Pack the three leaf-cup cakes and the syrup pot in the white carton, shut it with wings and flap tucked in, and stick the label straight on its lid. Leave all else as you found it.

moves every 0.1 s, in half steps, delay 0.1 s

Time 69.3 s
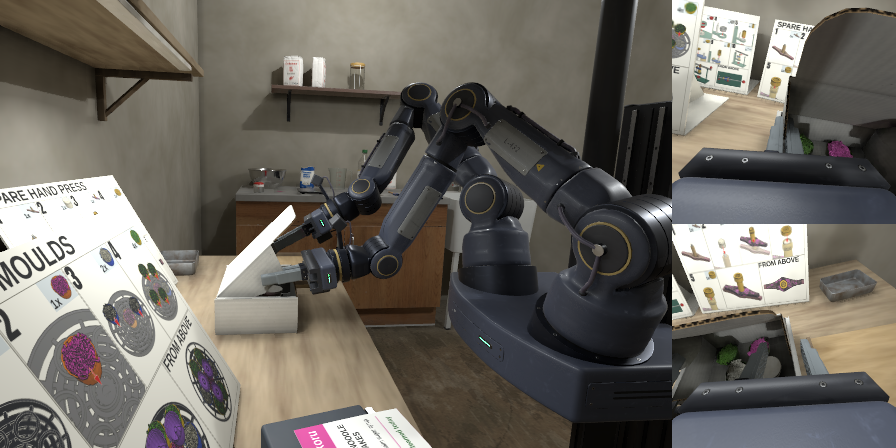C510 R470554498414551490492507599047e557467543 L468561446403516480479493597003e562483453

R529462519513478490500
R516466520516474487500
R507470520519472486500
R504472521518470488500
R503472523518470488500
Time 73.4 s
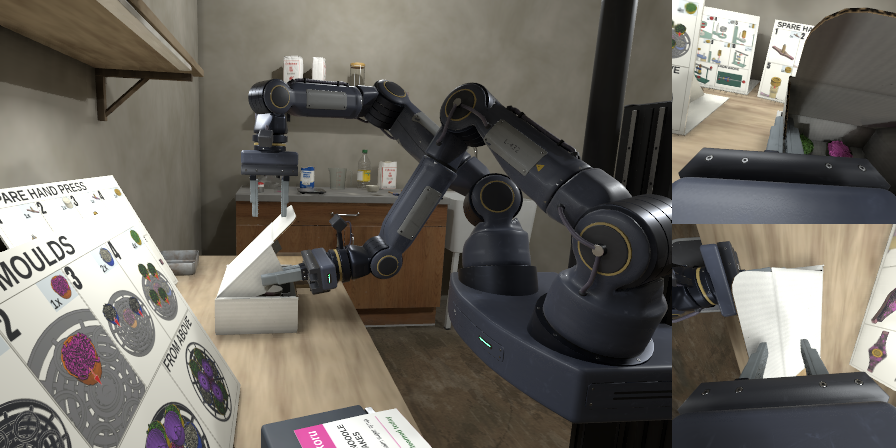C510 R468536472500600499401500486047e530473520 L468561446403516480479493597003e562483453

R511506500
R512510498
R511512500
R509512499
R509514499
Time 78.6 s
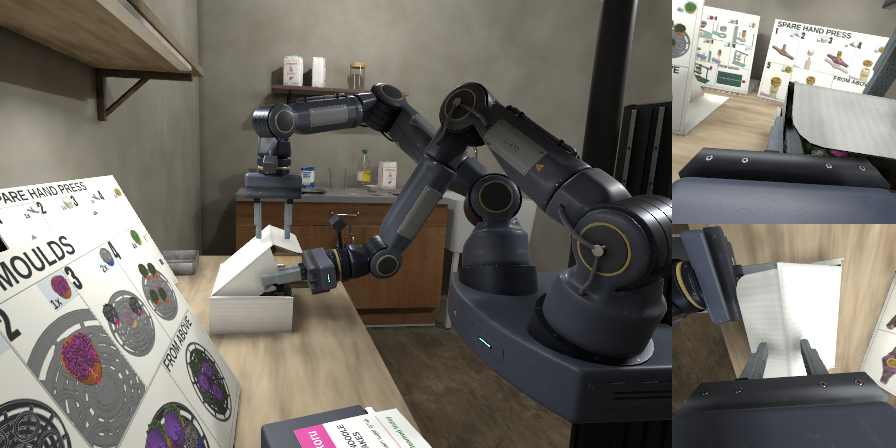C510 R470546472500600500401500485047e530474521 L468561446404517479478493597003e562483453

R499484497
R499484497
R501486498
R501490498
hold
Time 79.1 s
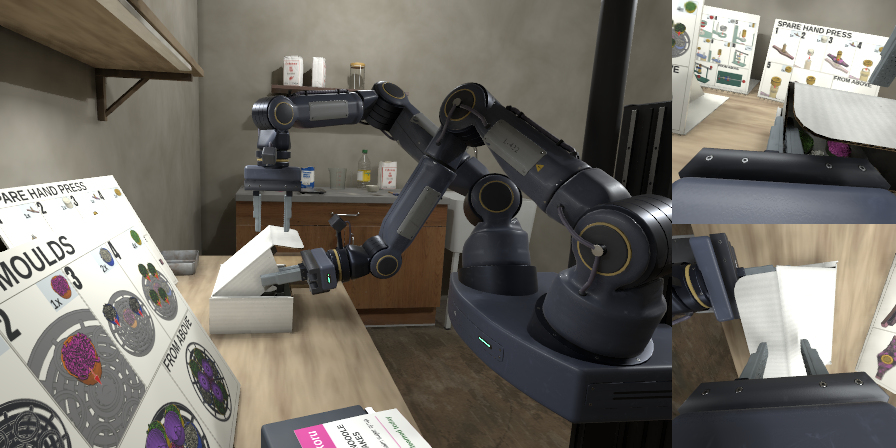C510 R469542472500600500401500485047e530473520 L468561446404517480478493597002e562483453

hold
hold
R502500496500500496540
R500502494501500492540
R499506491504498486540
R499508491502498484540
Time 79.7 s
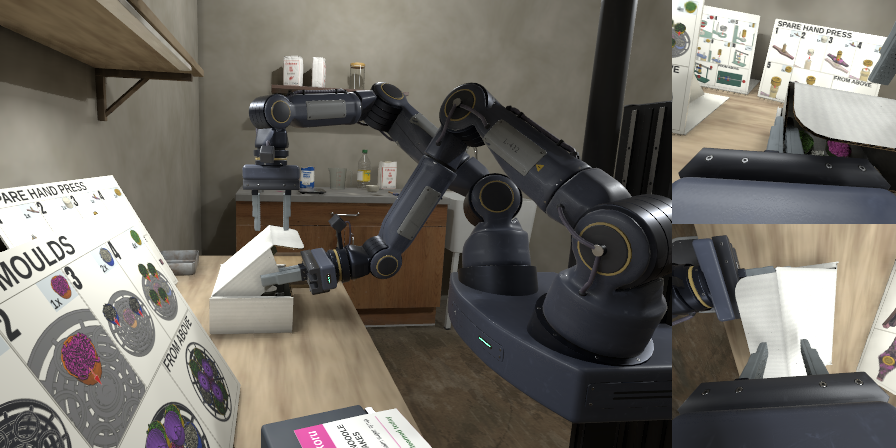C510 R469542471504600500401504485049e527475518 L468561446404517480478493597002e562483453

R498510488503498482540
R498512488503498482534
R499512487503498482500
R500514489502498484500
R501516492504498486500
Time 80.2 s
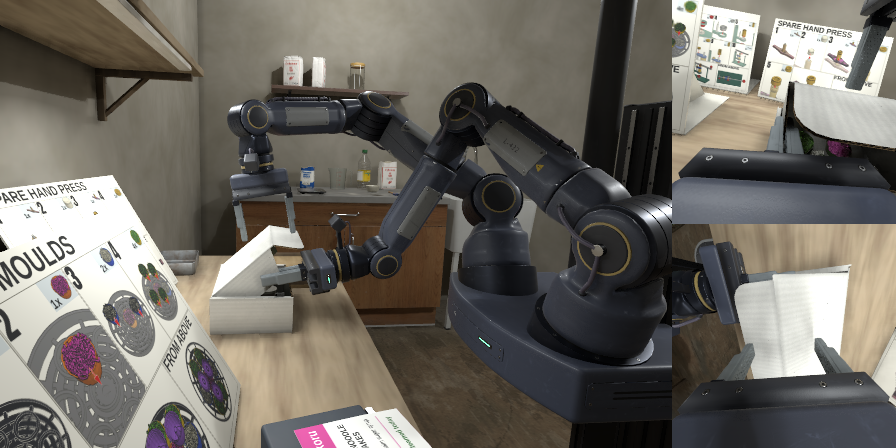C510 R468546468520598503403520483089e519482511 L468561446404517480478493597002e562482453

R502518496501500492500
R502514496e489518500
R503508499500500500500
R501506498
R501508498
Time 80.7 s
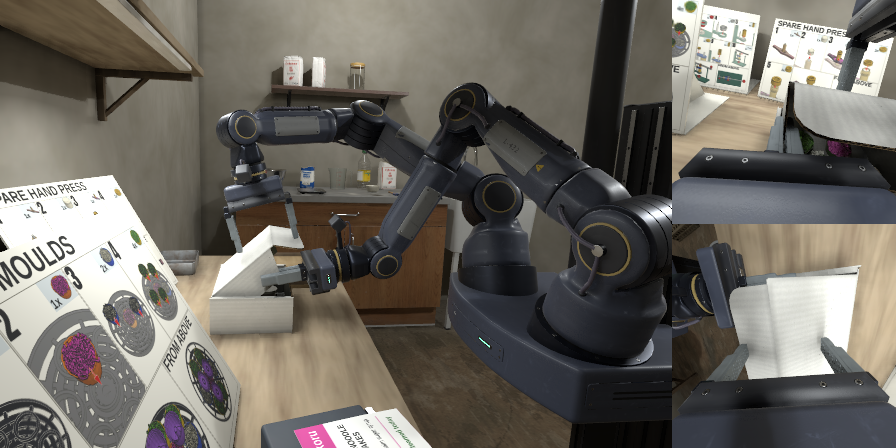C510 R468549468525597504405526483105e517486510 L468561446404517480478493597002e562483453

R501512498
R499514497 L503496499
R498516499
R496516498
R494514498
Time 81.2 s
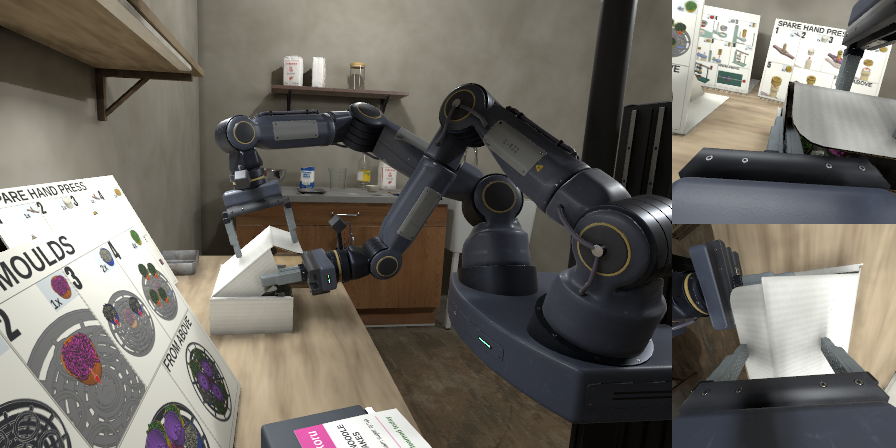C510 R467552468526597504405526483105e516487510 L468562446404517479478493597002e562483453

R494514498
R494512498
R496508498
hold
hold
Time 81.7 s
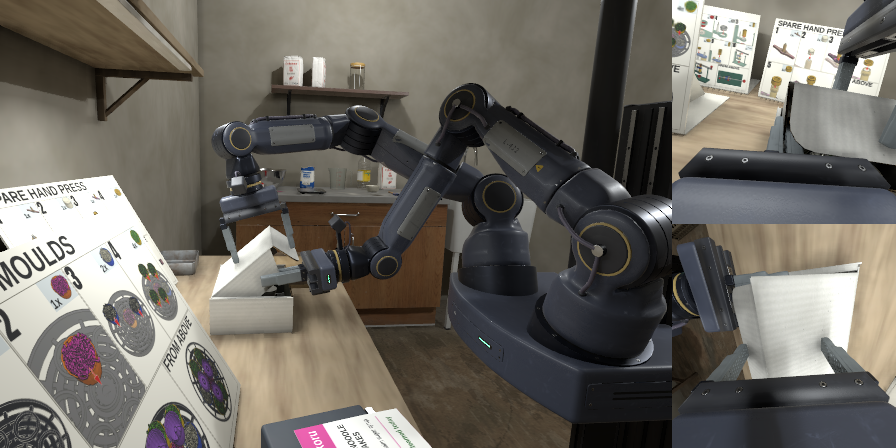C510 R466555467526596504405527483105e515489509 L468562446404517479478493597002e562483453

hold
L503496499502500501520
hold
hold
R501502498
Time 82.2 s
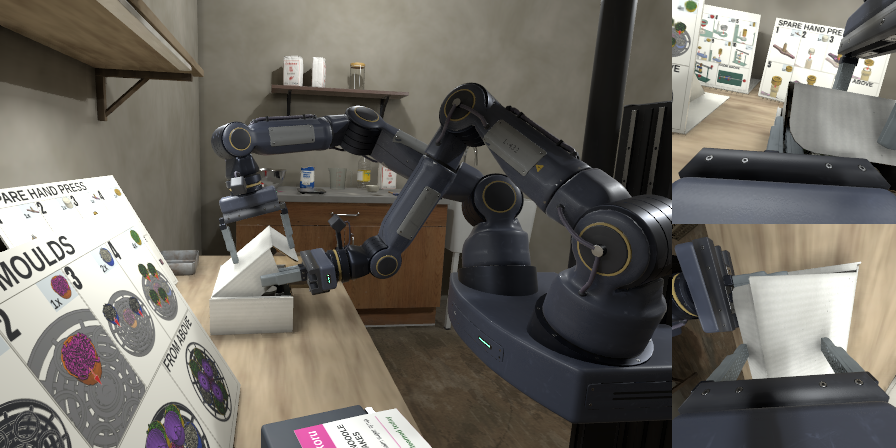C510 R466555468526596504405526483105e515489509 L468561446404517479478493597013e562482453

hold
hold
hold
hold
L511498500
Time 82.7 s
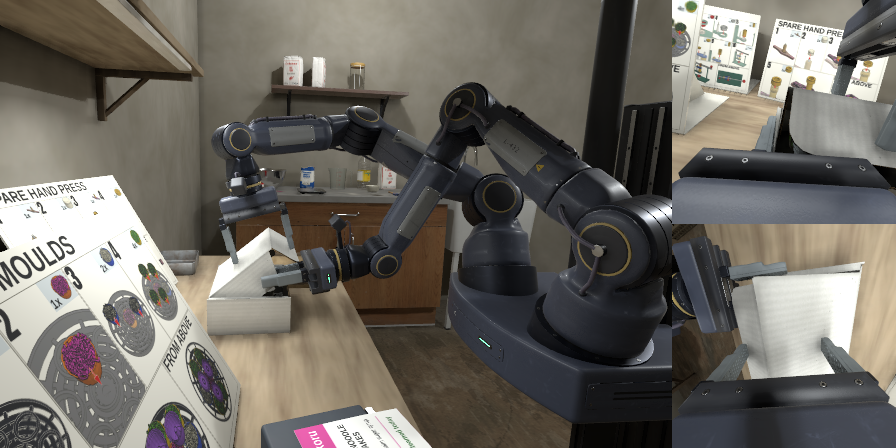C510 R466555468526597504405526483105e515489509 L468561446404517480478493597022e562482453

L519496501
L529494503
L535492504
L546492508
L554490512
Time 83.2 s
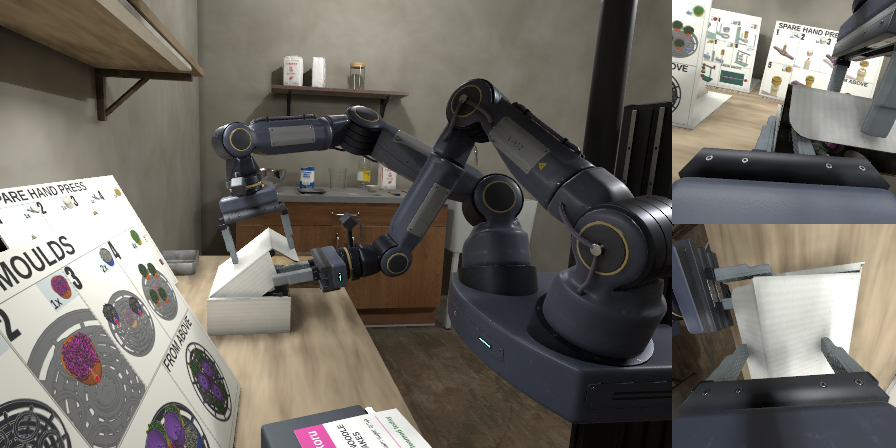C510 R466555468526597504405526483105e515489509 L475560448404517480478493597022e567480453

L558488511498500499500
L554488505496502500500
L543486490486504498500
L530486474476508496500
L520486463467510495500
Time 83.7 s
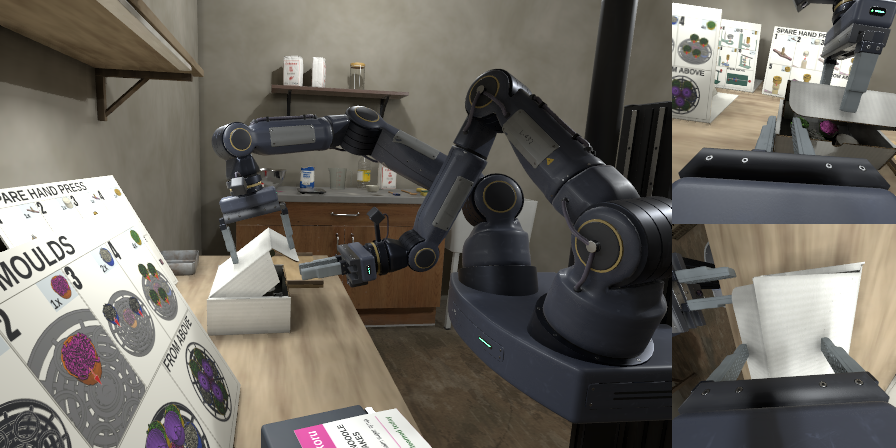C510 R466555468526597504405526483105e515489509 L487557447403517481481502598022e575475453

L514486460467510495500
L511486463472510495500
L509486467474508496500e512490496
L509490473477508497500
L509492478482506497500
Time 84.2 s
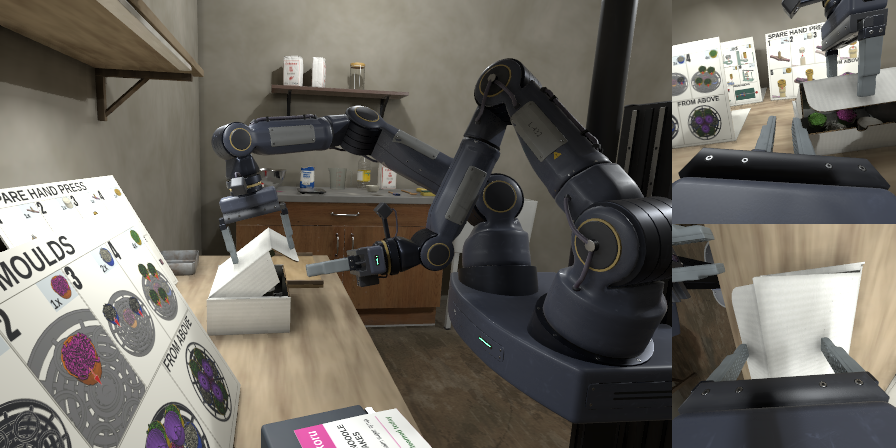C510 R466555468526597504405526483105e515489509 L490554439402517486491528596022e578472452

L508494482487504499500
L505494487492502499500
hold
L502498496498500499500
hold
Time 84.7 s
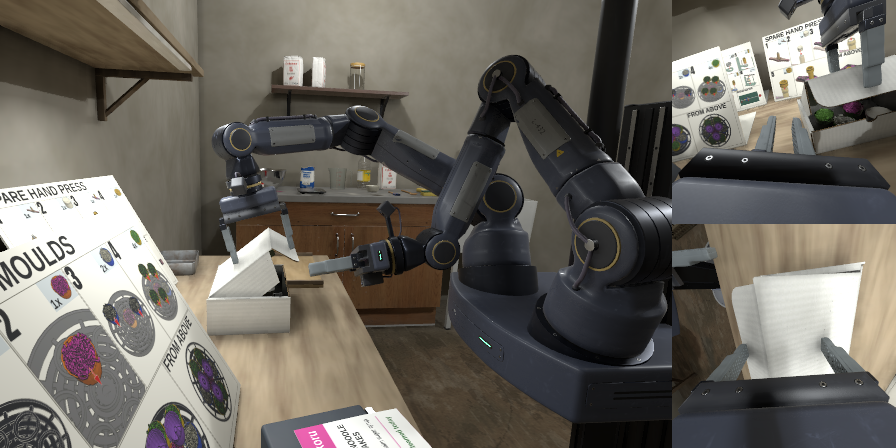C510 R466555468526597504405526483105e515489509 L491553436402517486493535593022e578471451

hold
R499506497499500508494
R499508497498500514500
R499506497499500513500
hold
R501500498499500502500
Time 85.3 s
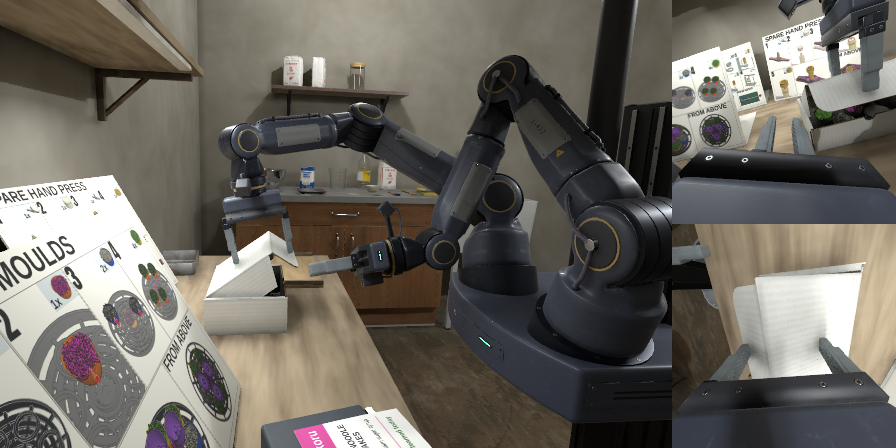C510 R465556467519598503403520483100e517487511 L491553436402517486493535593022e578471451

R501500498
hold
hold
R501506498499500508493
R498508499498500516500
R498506499
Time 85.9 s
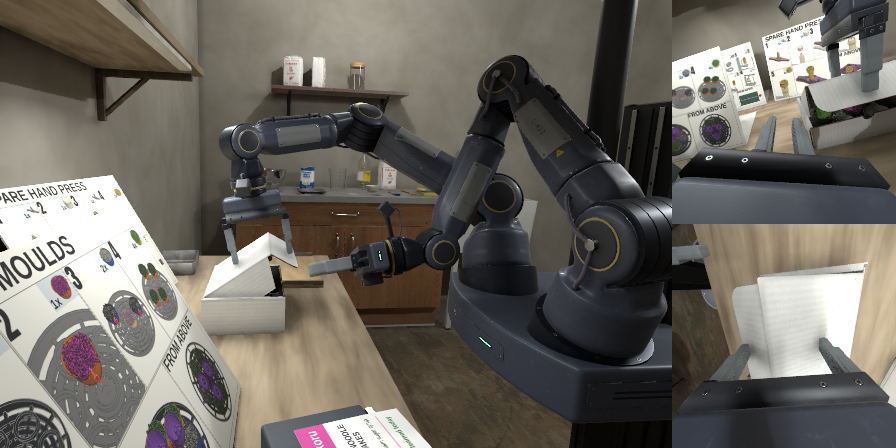C510 R465557467516599502403517483100e518485513 L490553436402517486493535593022e578471451

hold
hold
hold
hold
R501496498501500498500
R501492498502500496500
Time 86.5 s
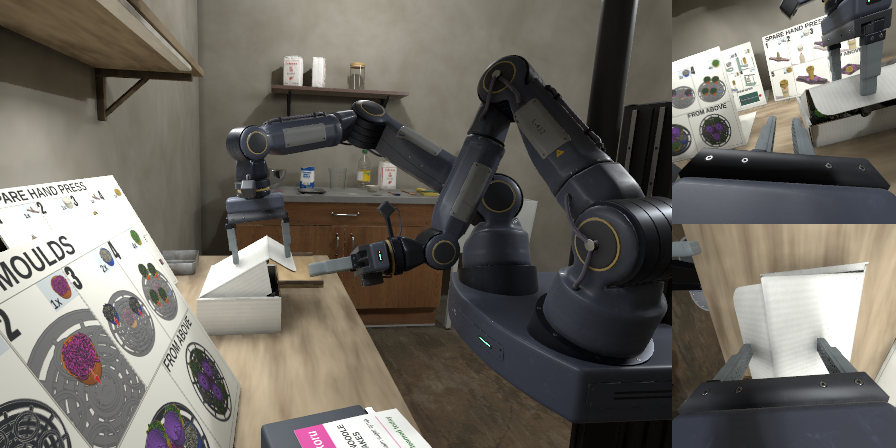C510 R465557467513599502402513483094e518485514 L490553436402517486493535593022e578471451

R499488497500500494500
R499484497501500492500
R501482498502500490500
R502480496502500490500
R500480496502500490500
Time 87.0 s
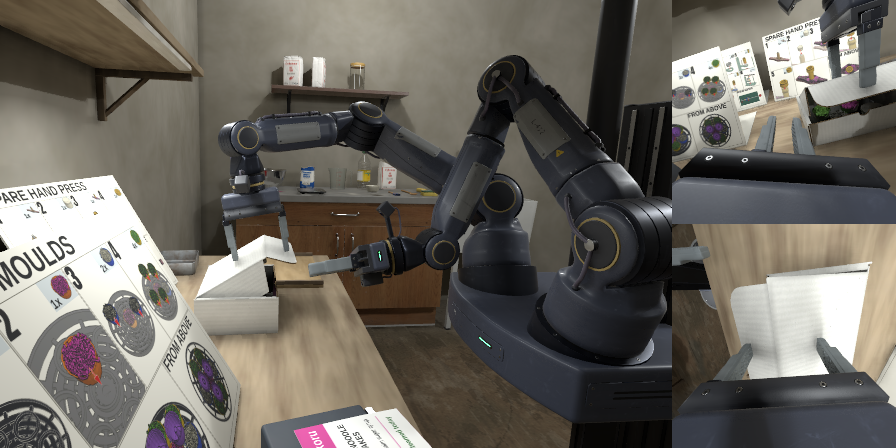C510 R464554467520598503404520483093e516487510 L490553436402517486493535593022e578471451

R499480497503500488500
R499480497503500488500
R499480497502500490500
R499480497502500490500
R501482498502500490500
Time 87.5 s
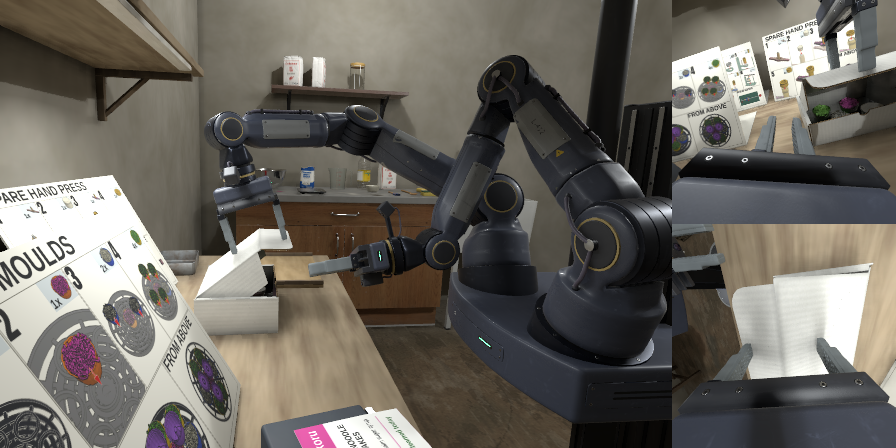C510 R464549467530595505406530484093e513489504 L490553436402517486493535593022e578471451

R502486496502500490500
R502488496500500494500
hold
R503496499
hold
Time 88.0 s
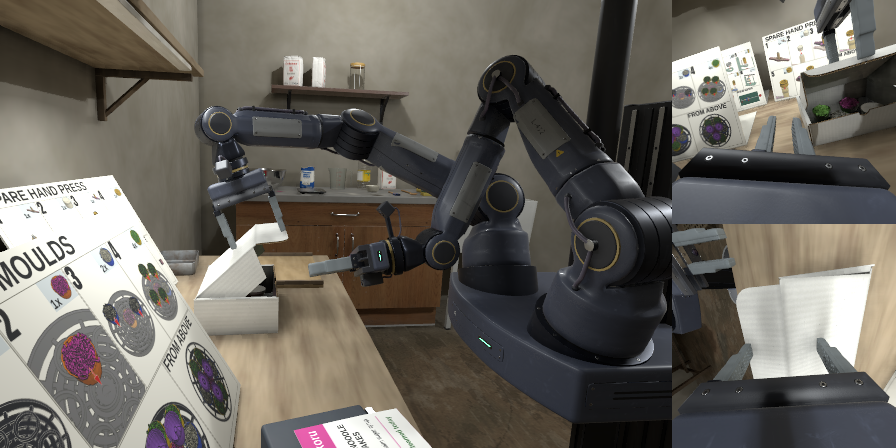C510 R463546467535593505408536484093e512491500 L490553436402517486493535593022e578471451

hold
R502496496500500500489 L497500501504500502500
R500494494501500503500 L491502505507498503500
R501492492500500504500 L483504510512498503500
R502490490500500506500 L479506515516496502500
R501490487499500508500 L471510518522496505500
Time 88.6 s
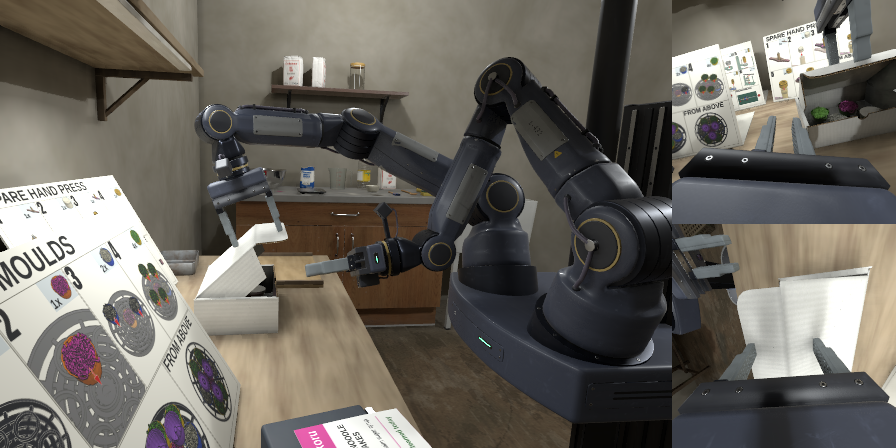C510 R463545466533594505407534484082e513490500 L488554438402517486491529595022e575472451

R499488482498500510500 L465512522524496506500
R499488482498500510500 L465514527526496506500
R499488482498500510500 L467512527526494504500
R502490486499500508500 L467510521522496505500e456510486
R499490487499502508500 L470506516516498502500
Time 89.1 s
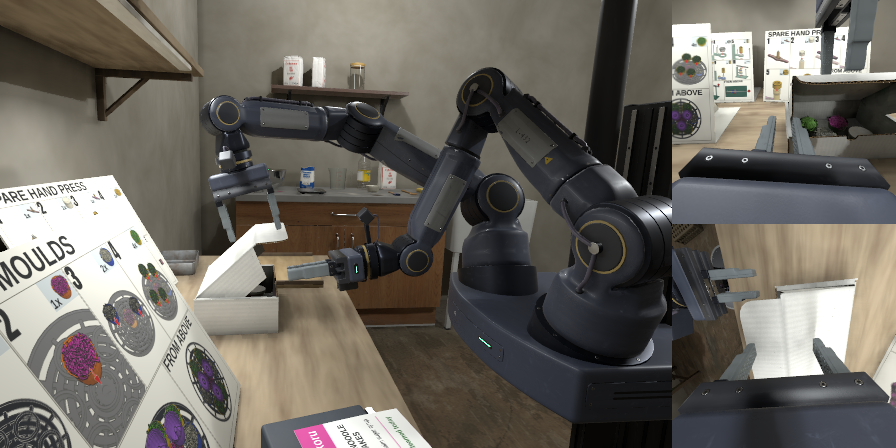C510 R462543462526597504405526483082e514486501 L479557444402515485486507599022e566477451

R501490487500502506500 L472504506e464506483
R502492490500500504500 L478502502504500502500e469504485
R501494492500500504500 L484502496502500501500
R500496494 L488502497e474502485
L494500498
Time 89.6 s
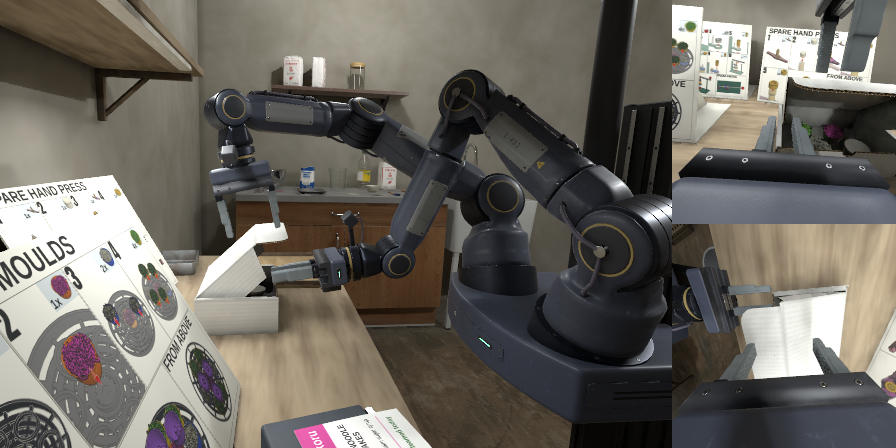C510 R462541460521598503404521484082e515485501 L472559445402515485485501599022e559478447

hold
hold
hold
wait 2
Le478498480
Le460494462
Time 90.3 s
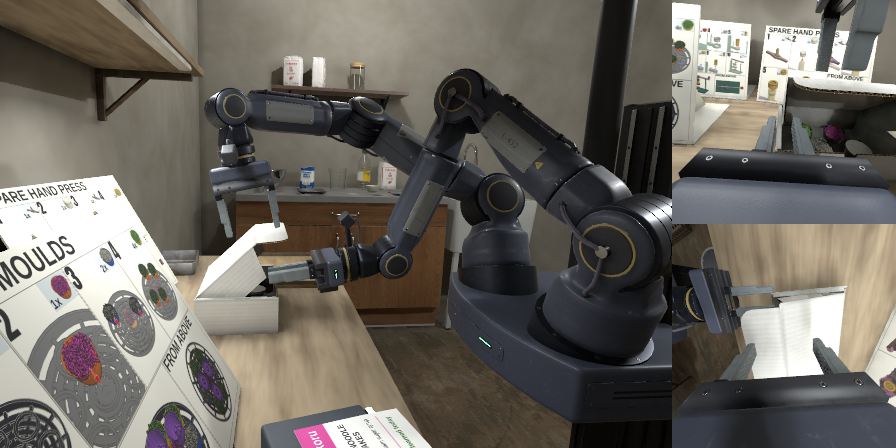C510 R462541459521598503404521484082e515485501 L471559445402515485485501599022e557477445

Le451494451
Le451498451
L507498499e466500462
L515496500
L517496501486502498500
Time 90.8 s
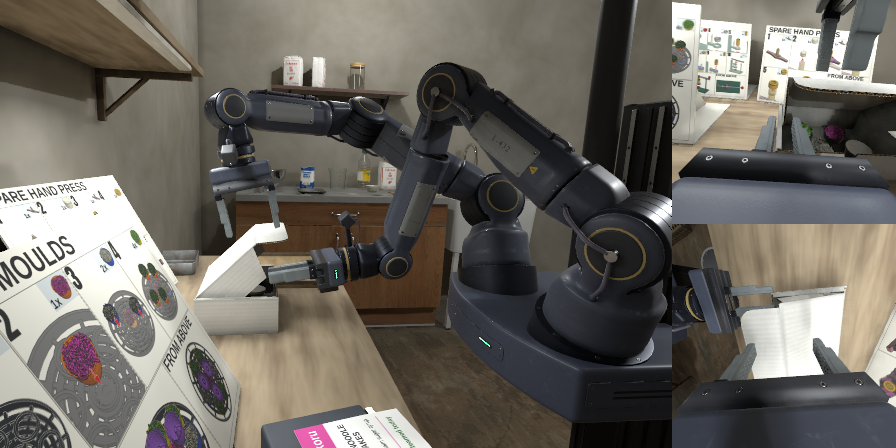C510 R462541459521598503404521484082e515485501 L472559445402515485485501599022e548476435

L511496500463506495500
L504498500437510491500
L503498499414512488500
L503498499398514486500
L503498499392516483500e536506539
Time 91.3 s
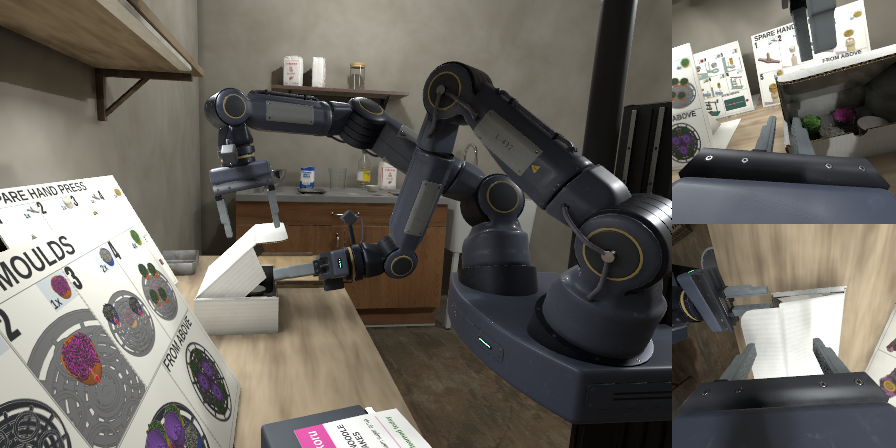C510 R462541459521598503404521484082e515485501 L474558446402515485494549587022e554476441

L503498499390516482500
L503498499392516483500
L503500499391516485500e537514535
L503498499390518484500
L503498499390516484500
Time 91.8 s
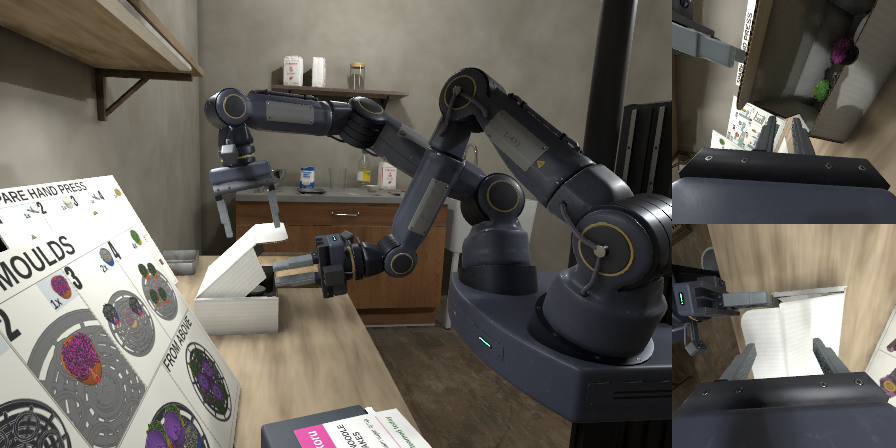C510 R462541459521598503404521484082e515485501 L474558446402515485514599507022e564478450

L501498498390516484500e539520536
L500500500390516484500
L503498499392516483500
L503498499398514484500
L503498497408514488500e533526529
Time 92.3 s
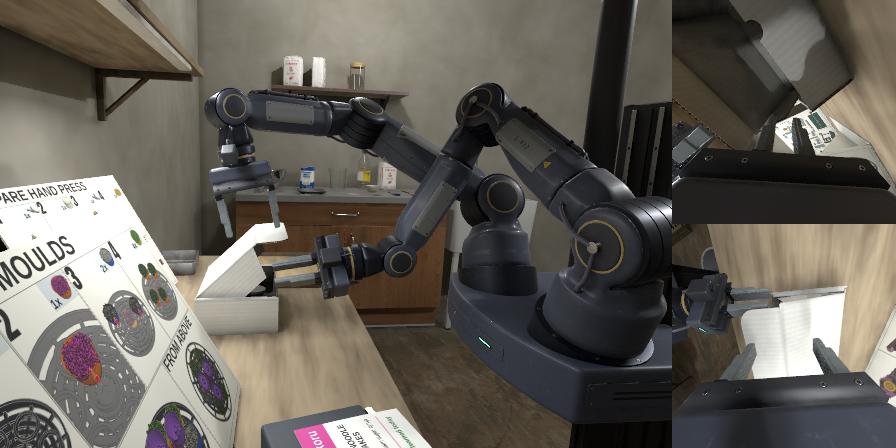C510 R462541460521598503404521484082e515485501 L474558446402515485521558421022e573483458

L496504498425510493500
L489512495452504502500
L480518496468502508500
L476518494471502512500
L480514496476500510500
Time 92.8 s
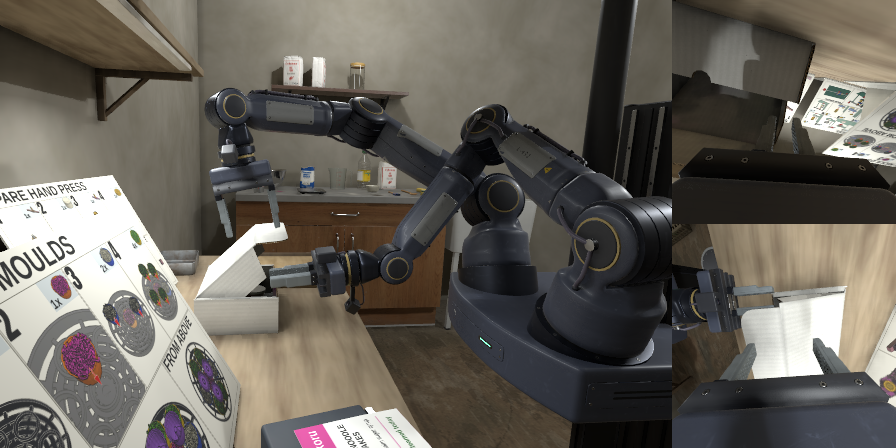C510 R462541459521598503404521484082e515485501 L470561446402508484517511402022e574495465

L486510496482500508500
L493506497490500504500
hold
hold
L499498497
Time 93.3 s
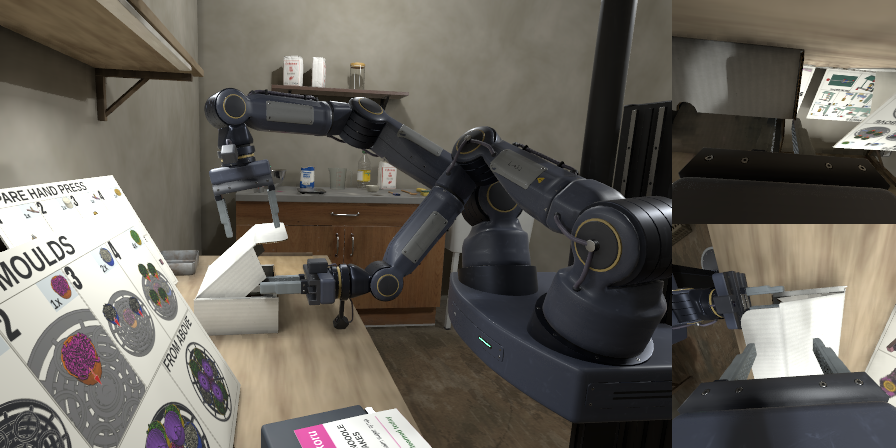C510 R462541459521598503404521484082e515485501 L467563445401502483517500401022e573501467

L484500496
L471500492
L463500491
L464500492
L472500495
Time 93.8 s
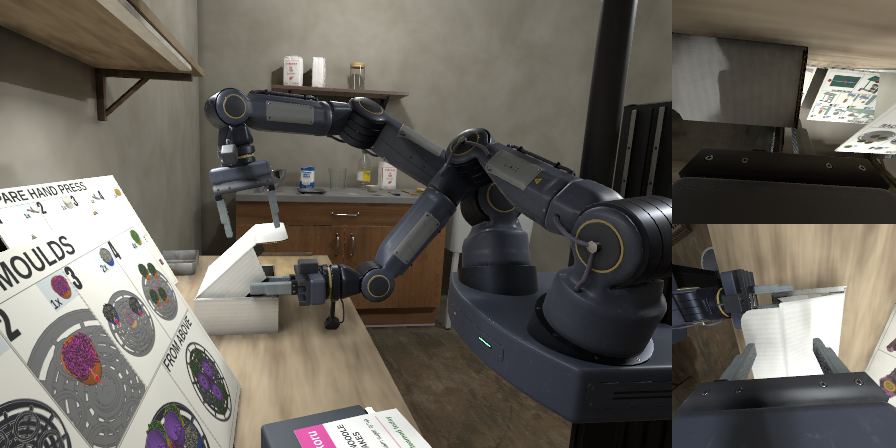C510 R462541459521598503404521484082e515485501 L461563444402502483517500401022e567502465

L480498496
L490498498
hold
hold
hold
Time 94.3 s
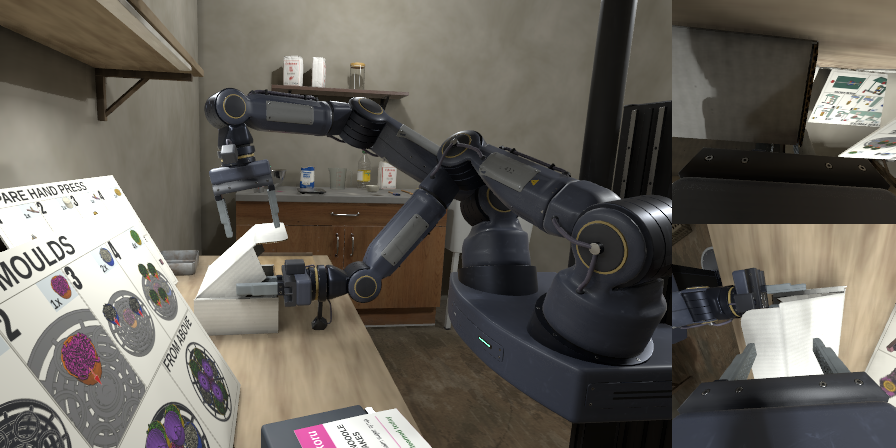C510 R462541459521598503404521484082e515485501 L457564443401502483517500401022e565503464

L501498498500500500478
Le503506503
hold
hold
hold
hold
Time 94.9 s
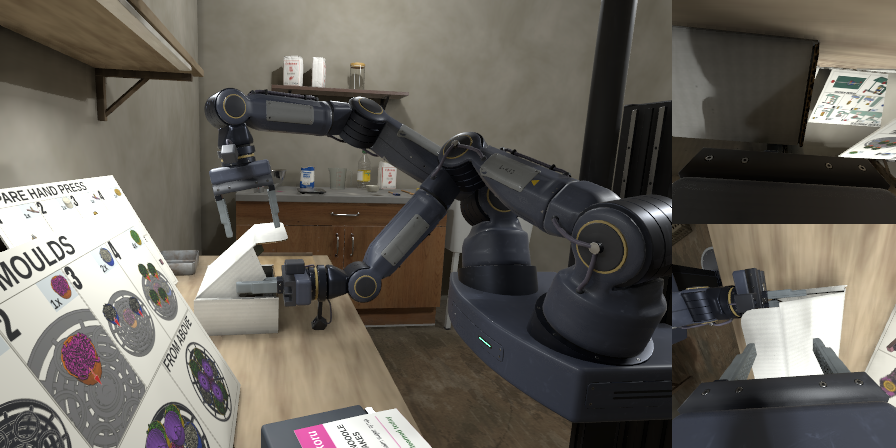C510 R462541460521598503404521484082e515485501 L457563444401502483517500401003e566504465

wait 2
R505502498499500502500
R509508499
R511512500498498504500
R511512500
R509510499500500504500e503502514
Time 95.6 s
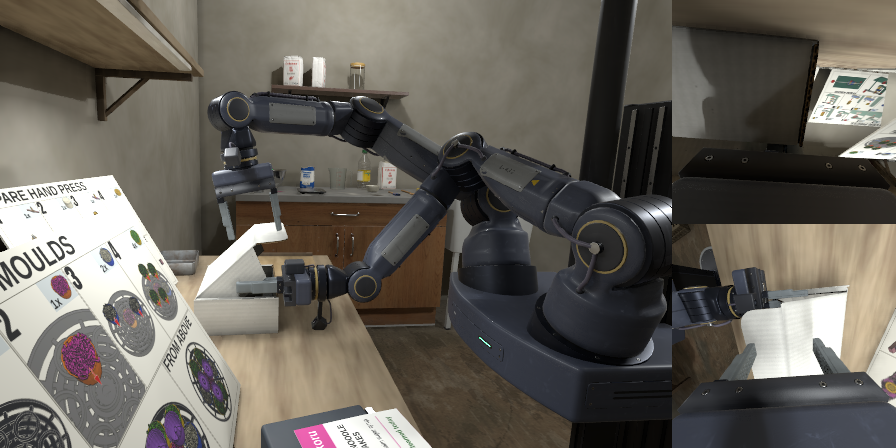C510 R463543460519598502403519483082e516484504 L457563443401502483517500401002e566504465

R507508499500500504500
R505508498500500504500
R503508497498500504500
R502510496498500504500
R502510496500500506500
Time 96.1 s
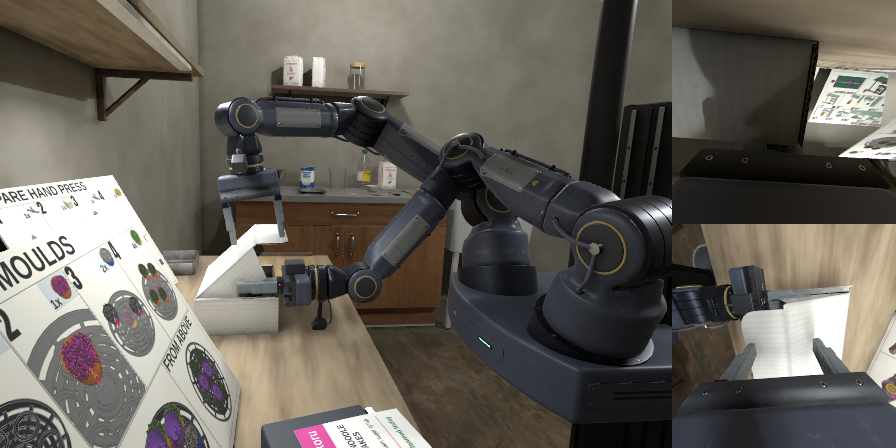C510 R464546460516599502403516483082e517484506 L457563443401502483517500401002e566504465

R501512498
R498512499498500504500
R498512499498500504500 L503498499
R496512498500500506500
R496510498500500506500
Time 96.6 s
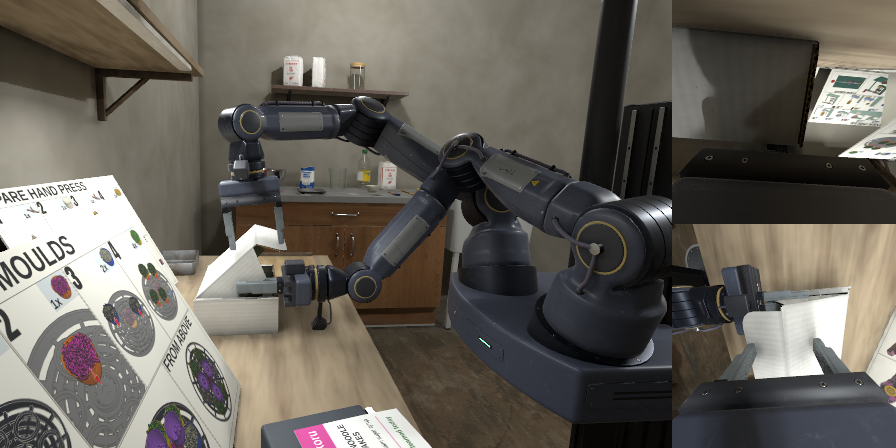C510 R464549459513599501402513483082e518483508 L457564443401502483517500401002e566504465

R494512498500500506500
R494510498
R493510497
R492512499
R490512498
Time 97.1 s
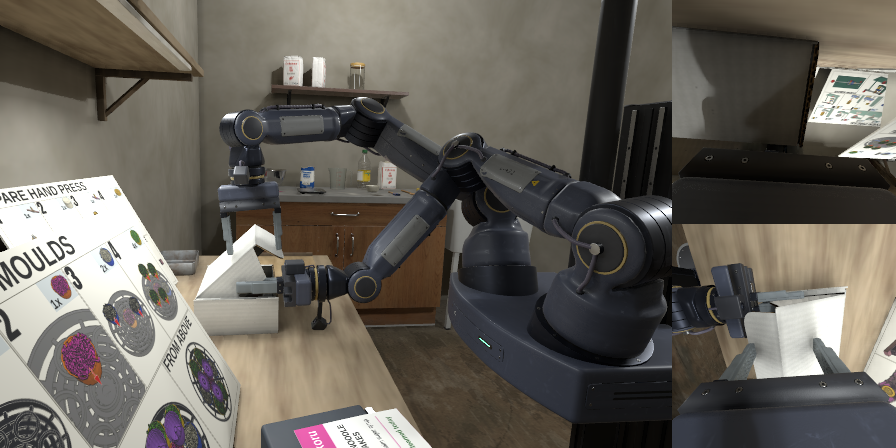C510 R462551459510599501402510483082e517485507 L457563443401502483517500401002e566504465

R491510496
R491510496
R492510494
R492508494
R493504495
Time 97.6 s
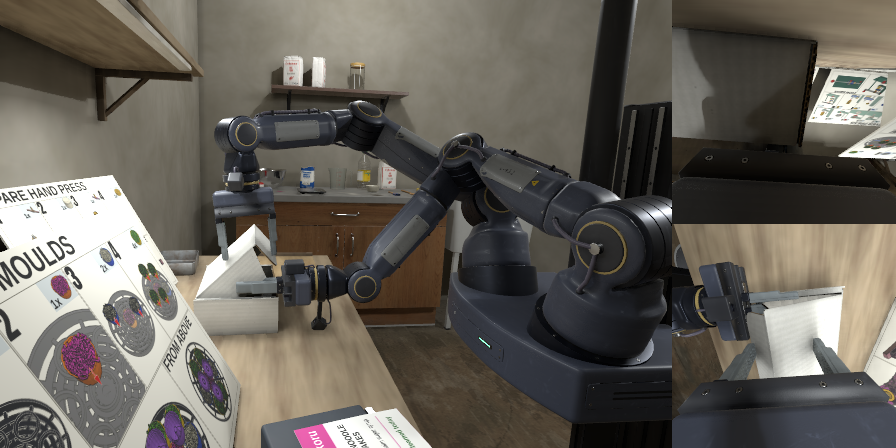C510 R460554459510599501402510483082e515487506 L457564443402502483517499402002e566504465

R495504496
hold
hold
hold
R497502497500500500500
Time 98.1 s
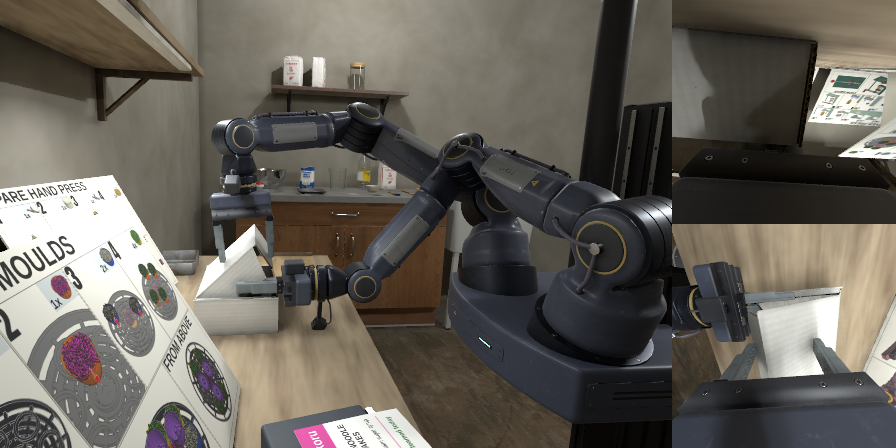C510 R459555459510599501402510483082e515487505 L457564443402502483517499402002e566504465

R495504496
R493506495501500498500
R493506497502500496500
R493506497500500494500
R491506496500502494500
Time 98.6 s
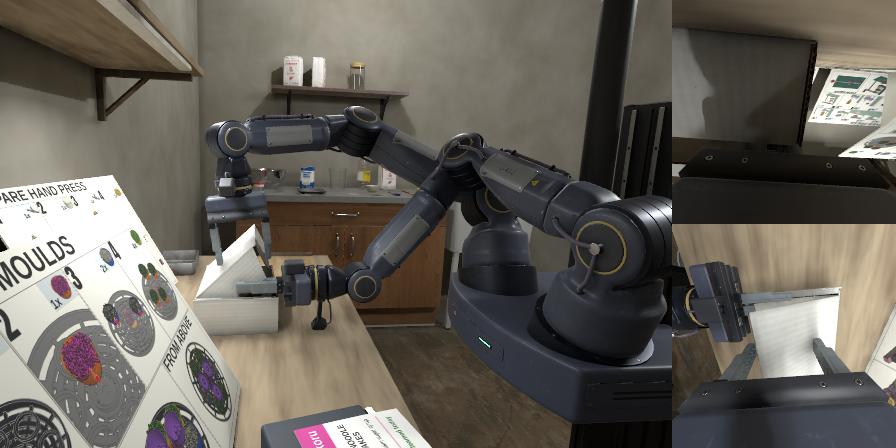C510 R457556458514599502403515482082e513490502 L457563443402502483517499402002e566504465

R493504497501502492500
R495504496502500490500
hold
R500502496501500498500
hold
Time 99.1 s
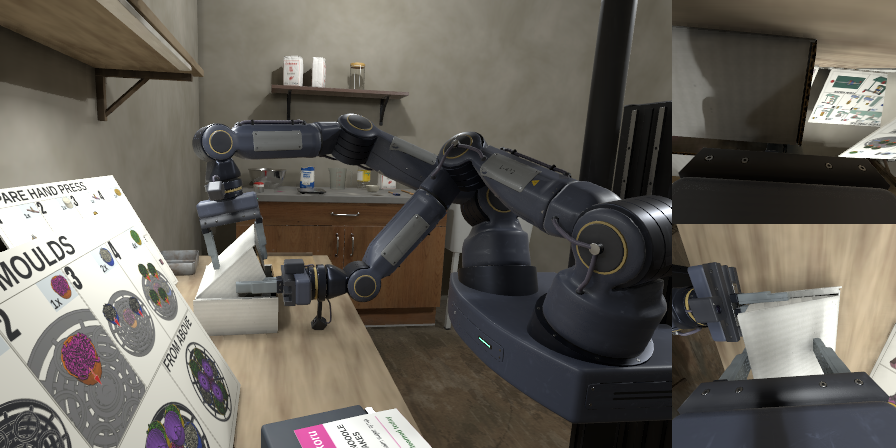C510 R456557458520598503404521483082e511494498 L457563443402502483517499402002e566504465

hold
R505502498 L507498499
R509502499 L512498498
R513502499 L515498500
R517502501 L518498503
R521502502 L522498505
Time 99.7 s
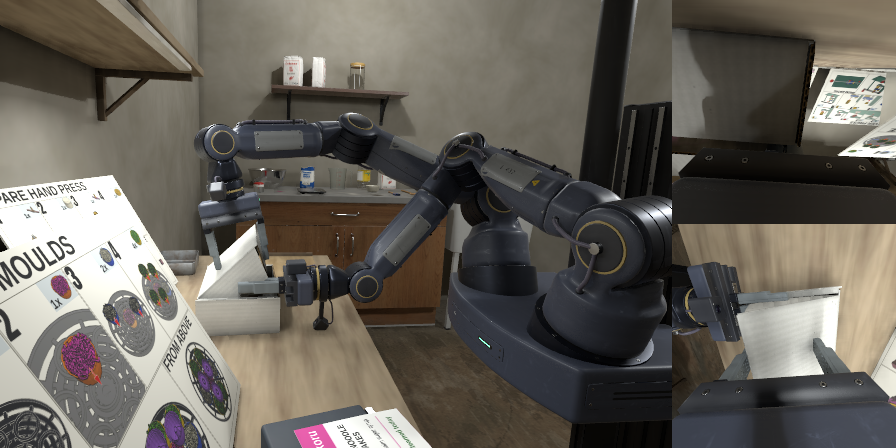C510 R457557458520598503404521483083e511493500 L458563443402502483517499402003e567503465

R523500501 L524498504
R525500502 L526498504502502501500
R525500502 L526498504
R523500503 L524498504
R519500501 L521496502
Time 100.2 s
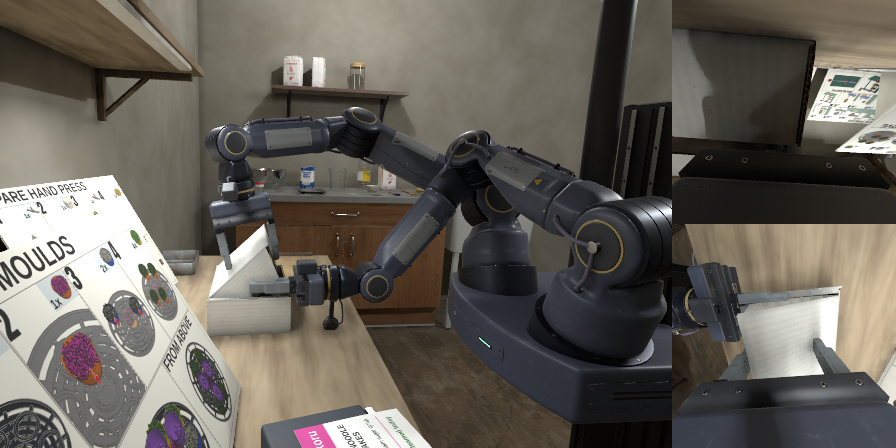C510 R463557459520598503404520483082e514489504 L464563444402502483517499401003e571502466

R515500500 L514496502
R512500498 L511498500
hold
L504498500
hold
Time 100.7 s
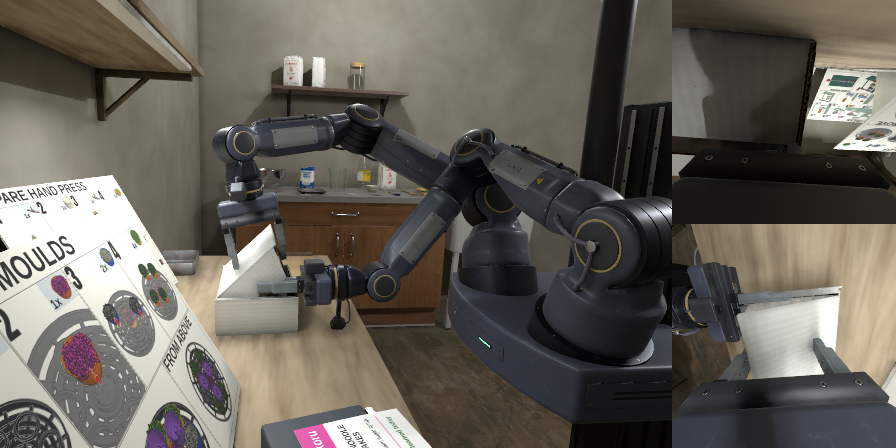C510 R465557460520598503404520483083e515488506 L466563445401502483517499401003e572502467

hold
L504498500502500501516
hold
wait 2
L503498499
hold
